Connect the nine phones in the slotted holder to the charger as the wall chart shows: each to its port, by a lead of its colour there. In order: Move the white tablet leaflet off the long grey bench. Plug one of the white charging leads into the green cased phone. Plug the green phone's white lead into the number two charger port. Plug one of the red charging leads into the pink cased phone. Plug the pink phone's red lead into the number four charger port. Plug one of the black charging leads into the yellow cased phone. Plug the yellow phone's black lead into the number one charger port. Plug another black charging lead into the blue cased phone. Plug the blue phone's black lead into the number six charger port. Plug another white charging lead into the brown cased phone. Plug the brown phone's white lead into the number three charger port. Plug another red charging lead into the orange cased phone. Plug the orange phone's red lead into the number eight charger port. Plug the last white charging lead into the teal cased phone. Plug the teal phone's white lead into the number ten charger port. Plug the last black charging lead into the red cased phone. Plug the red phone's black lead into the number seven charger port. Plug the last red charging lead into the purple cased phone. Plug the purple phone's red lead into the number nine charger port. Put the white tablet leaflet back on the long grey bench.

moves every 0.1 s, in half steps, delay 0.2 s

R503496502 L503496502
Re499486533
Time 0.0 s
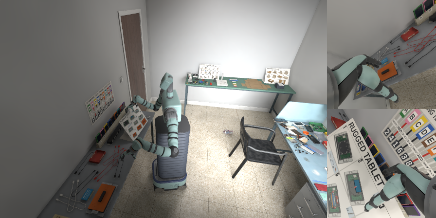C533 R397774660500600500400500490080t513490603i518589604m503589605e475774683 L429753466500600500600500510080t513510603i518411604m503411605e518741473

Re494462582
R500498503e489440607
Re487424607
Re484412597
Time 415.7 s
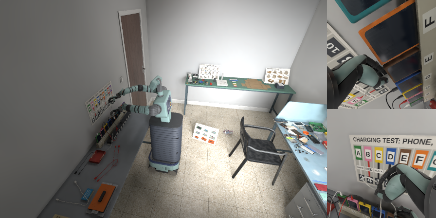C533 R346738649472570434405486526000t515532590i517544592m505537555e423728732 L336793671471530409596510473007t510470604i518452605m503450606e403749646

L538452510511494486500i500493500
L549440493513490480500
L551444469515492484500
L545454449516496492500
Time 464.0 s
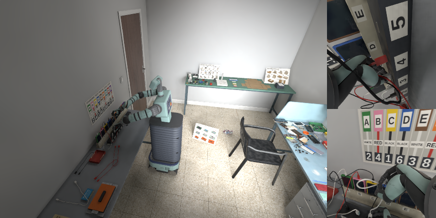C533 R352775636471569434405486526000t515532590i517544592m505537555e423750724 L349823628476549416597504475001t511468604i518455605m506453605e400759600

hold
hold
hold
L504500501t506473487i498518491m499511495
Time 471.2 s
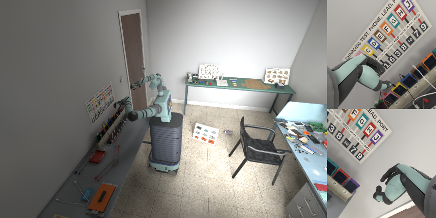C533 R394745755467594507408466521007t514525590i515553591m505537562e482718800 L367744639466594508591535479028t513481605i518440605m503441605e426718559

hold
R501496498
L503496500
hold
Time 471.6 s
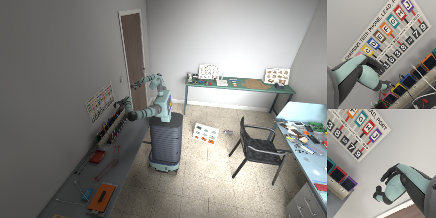C533 R393745756467594508408466520007t514525591i515553591m505537562e483718801 L367745639466594508591534479028t513481605i518440605m503441605e426718559

hold
R502498497
hold
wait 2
B500503503
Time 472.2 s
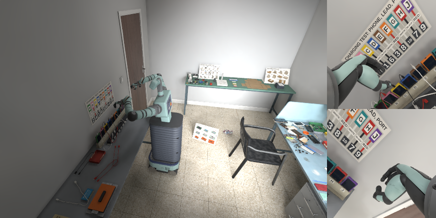C533 R394745755467594508408466521007t514525591i515553591m505537562e482718801 L367744639466594508591534479028t513481605i518440605m503441605e426718559

B501513512
B501526524
B501539536
B501550546
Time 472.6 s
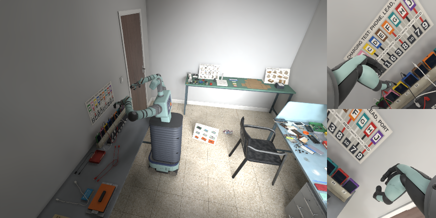C533 R389745748466594506408466517007t514525591i515553591m505537562e475718794 L367744631466594506592535482028t513481605i518440605m503441605e429718550

B501556552
B500559555
B500559555
B501555551
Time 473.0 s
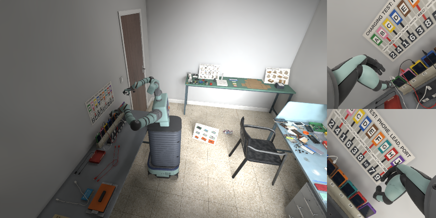C533 R373745703466594502406466502007t514525591i515553591m505537562e452718765 L369745583466594502594534497028t513481605i518440605m503441605e444718517

B501547544
B501537535
B501525523
B501512511
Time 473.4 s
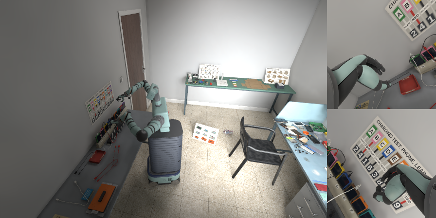C533 R365745664466594497407466489007t514525591i515553591m505537562e435718737 L378745545466594497593535510028t513481605i518440605m503441605e460718490

B502508508
B507516517
B512528529
B516540540
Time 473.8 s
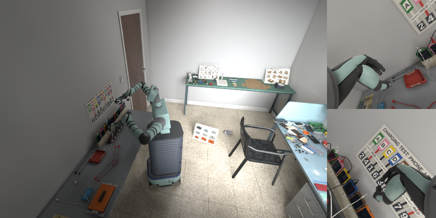C533 R363745656466594494407466486007t514525591i515553591m505537562e429718728 L381743538466594494593535513028t513481605i518440605m503441605e464718482

B519549549
B521554555
B521556557
B520554555
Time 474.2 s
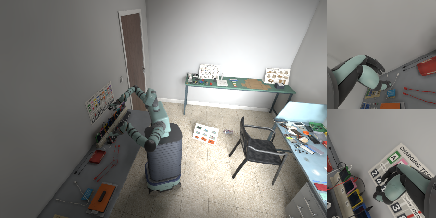C533 R353745610468594491410466472007t514525591i515553591m505537562e407718694 L388745496467594491590534527028t513481605i518440605m503441605e480718457

B519549551
B516541543
B512532532
B508519519
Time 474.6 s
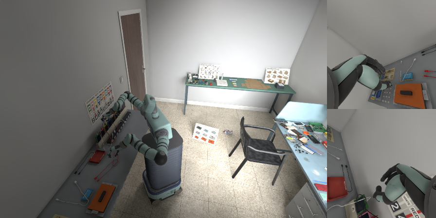C533 R351745566469594486416466459007t514525591i515553591m505537562e392718658 L403745459469594486585535541028t513481605i518440605m503441605e499718434

hold
hold
hold
hold
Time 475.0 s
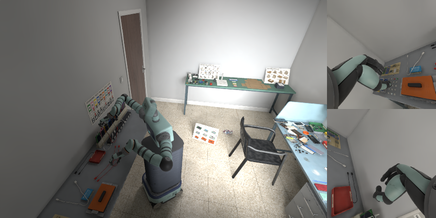C533 R351745557470594485417466456007t514525591i515553591m505537562e390718650 L407744451469594484583535543028t513481605i518440605m503441605e503718429

R503496490
hold
hold
hold
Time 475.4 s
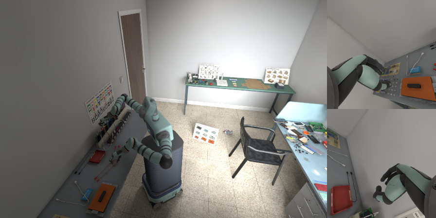C533 R351745557470594484417466456007t514525591i515553591m505537562e389718649 L407745451469594484583534544028t513481605i518440605m503441605e504718429

hold
hold
hold
Re491518495
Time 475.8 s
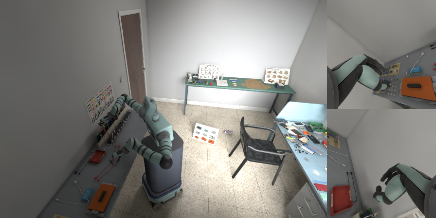C533 R351745558470594484417466456007t514525591i515553591m505537562e389718650 L407744452469594484583535543028t513481605i518440605m503441605e504718429

Re484538495
Re482544493
Re482544488
Re480550487 Le497500500
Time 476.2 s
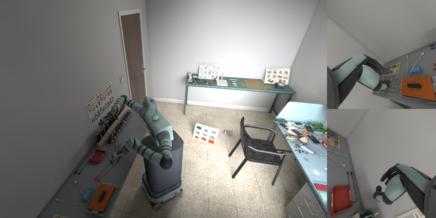C533 R351745558470594484417466456007t514525591i515553591m505537562e388722649 L407745452469594484583534543028t513481605i518440605m503441605e504718429

Re483548486
hold
hold
hold
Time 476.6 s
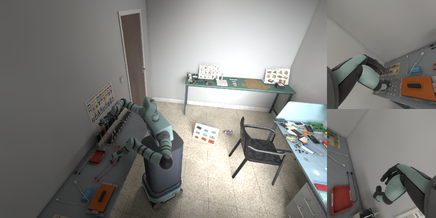C533 R351745558470594484417466456007t514525591i515553591m505537562e384732647 L407744452469594484583534543028t513481605i518440605m503441605e504718430

R505506494503492500500 L498506516502500501500t500497500i500502500m500502500
R506518487504480501500 L490518535504502501500t500495500i500505500m500505500
R507532478506468499500 L482532558504502501500t500495500m500505500
R508542471508458499500e494544495 L475542577506502502500t500495500i500505500m500505500
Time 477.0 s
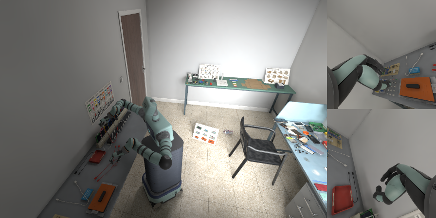C533 R352747556471594484420467449007t514525591i515553591m505537562e384734647 L406747455469594486583534544024t513479605i518442605m503443605e501718429

R510548465510450497500 L470550589510502503500t500496500i500505500m500505500
R513552462510446497500 L470554596510502503500t500495500i500505500m500505500
R514554460511446499500 L468554598510504503500t500495500i500505500m500505500
R515554458511446499500 L468554598510504503500t500495500i500505500m500505500
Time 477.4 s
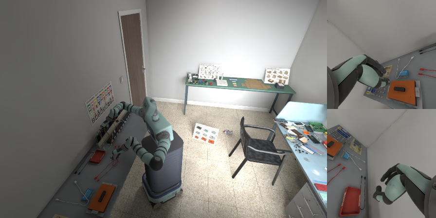C533 R354758548479596482444473422007t514525591i515553591m505537562e382743645 L399758474467594492583533545012t513473605i518449605m503449605e482723431

R514554457511444499500 L471554597509504505500t500495500i500505500m500505500
R514554457511444499500 L471554597509504505500t500495500i500506500m500506500
R514554460511444499500 L470556596510504503500t500495500i500505500
R512558459511444499500 L471558594510504503500t500496499i500503499m500502499
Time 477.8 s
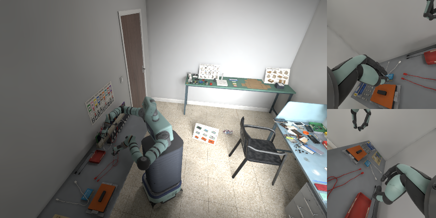C533 R357771538488598484481482403007t514525591i515553591m505537562e379752637 L392771496465594500584532545000t513467605i518454606m503455606e459732439

R512564456511444499500 L472564590512504504500t501486495i499510496m500505498e433556562
R512572456511444499500 L474572584512504504500t502478490i498516493m501508496
R508584458510448500500 L479582575510502503500t504470484i498519490m501510495
R505594458510452500500 L481590566509502505500t504478490i498513494m501506497
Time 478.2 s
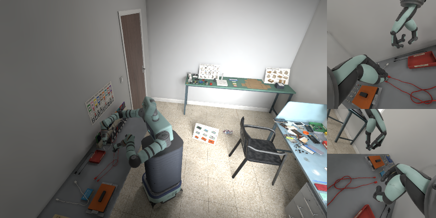C533 R359786529496599489524491403007t514525591i515554591m505537562e376761623 L385786517463593508584530545000t511464604i518460605m504460604e444744453

R502600458510456500500 L484596556509504505500t504479489i498514492m500507496e481570546
R501602460510456500500 L487600548509504505500t504483492i498512494m500506497e489562543
R500598464507458501500 L488596541508504503500t504482492e502574540
R502588468507464501500 L489584537508502503500t505477488i497515492m501508495e511576537
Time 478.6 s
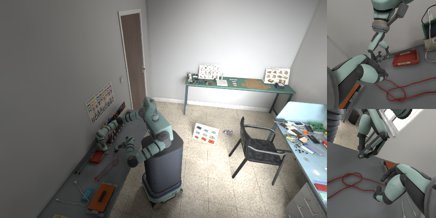C533 R359809520500600496556496418007t514525591i515554591m505537562e377770604 L380808531461591514584529546000t511460603i518461604m503459605e438761465

R503564477506474502500 L494564526506502502500t504479489i497514493m501508496e509554527
R501540486505484504500 L498540516t504482491i497512494m500506496
R501518493503492502500 L499518507i498513494m500507496
L502504501t503483491i498512494m499507496
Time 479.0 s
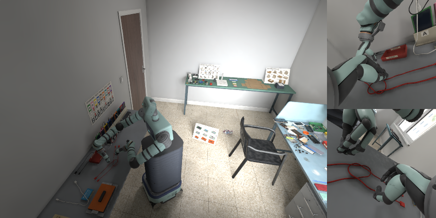C533 R359825515501600500573499432007t514525591i515554591m505537562e381773587 L378822538460590519584528545000t512459603i518461605m505459605e440773472

R502496501 Lt503487494i499510495m500505497
Lt503489495i499508496
Lt505483491i500512494m501507496
Lt507479489i501514493m501509495
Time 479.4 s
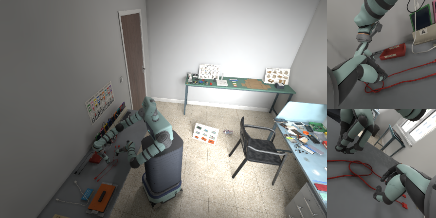C533 R358826515501600501574500432007t514525591i515554591m505537562e382773586 L378823538460590519585528545000t509459603i516461604m503458605e440773472

L502496497t506478488i499516492m501510495
R503496500 L501496496t506480489i499514492m502509495
L502498497t505485493i499510495m502506497
Lt504484492i498511495m500508496
Lt505478487i498515492m500510494
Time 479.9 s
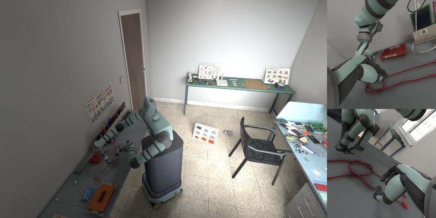C533 R358826515501600501573500432007t514525591i515554591m505537562e382773586 L378823537460590519584528545000t511458603i518462604m505458605e440773472

Lt502495498i499503498m500504498
Lt502498499i499501499m500502499
Lt504485493i499509495m502506497
Lt506476486i498516491m501510494
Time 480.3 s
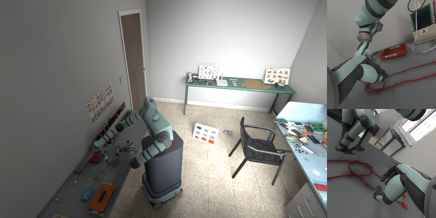C533 R358826515501600501573500432007t514525591i515554591m505537562e382773586 L378823537460590519585528545000t511458602i518462604m503458605e440773472

Lt506474484i498518490m501511493
Li499518490m499512493
R508502503 L501502506t506474484i498517490
R513512510 L496516518t505477486i498515491m500511494
